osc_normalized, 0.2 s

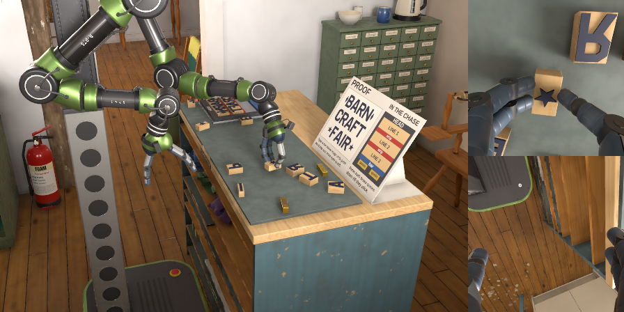R 108 -227 96, 27 -3 -96, 96 -11 27, 126, tips 0 -75 146, 12 74 147, -12 74 147. L 469 -171 52, 0 0 -100, 25 -97 0, 24, tips 0 21 145, 12 -19 147, -12 -20 146. Base. Camera -92 -1599 876, 25 85 -47, 96 -29 -1

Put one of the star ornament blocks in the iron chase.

[0.000, 0.000, 0.000, 0.000, 0.000, 0.000, -1.00, 0.000, 0.000, 0.000, 0.000, 0.000, 0.000, 0.000, 0.000, 0.000, 0.019, 0.042, 0.127, 0.000, 0.000, 0.000, 0.86, 0.000, 0.000, 0.000, 0.000, 0.000, 0.000, 0.000, 0.000, 0.000, 0.000, 0.000, 0.000]
